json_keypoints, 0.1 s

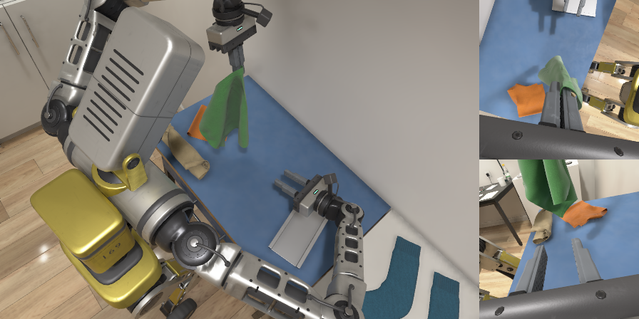R 389 -220 973, 0 96 -28, 100 0 0, 34. L 401 3 1220, 0 -34 -94, -100 -2 1, 2. Base. Camera -84 -361 1789, 45 28 -85, 67 -73 11
{"right": {"points": [389.3, -334.9, 1006.9, 362.6, -219.7, 973.0, 416.3, -219.8, 973.0]}, "left": {"points": [401.1, 44.1, 1333.0, 389.7, 2.7, 1220.4, 411.5, 3.3, 1220.1]}, "base": [0.0, 0.0, 0.000]}

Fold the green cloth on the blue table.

{"right": {"points": [387.1, -332.3, 1002.5, 360.3, -216.1, 972.6, 414.1, -216.1, 972.5]}, "left": {"points": [401.6, 27.0, 1337.4, 390.3, 0.6, 1220.4, 413.2, 2.3, 1220.0]}, "base": [0.1, 0.0, 0.000]}
